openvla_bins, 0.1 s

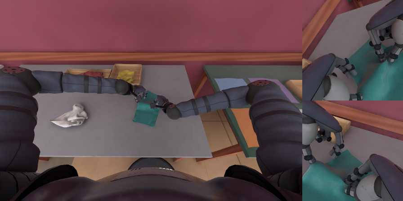R 21 32 676, -42 38 82, 7 -89 45, 1, tips 15 34 126, 24 48 125, 7 52 127, -10 43 56, -22 41 51. L -68 -11 683, 0 58 81, -63 63 -45, 38, tips 15 -20 125, 24 -73 125, 7 -73 125, -10 -41 66, -22 -39 60. Base. Head 0 54. Camera 603, 0 -58 -81

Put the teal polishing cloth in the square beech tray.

128 128 128 128 128 128 0 128 128 128 128 128 128 128 128 128 128 128 128 128 128 128 128 131 128 128 128 128 121 128 128 128 128 128 128 128 128 128 128 128 128 128 128 128 128 128 128 128 128
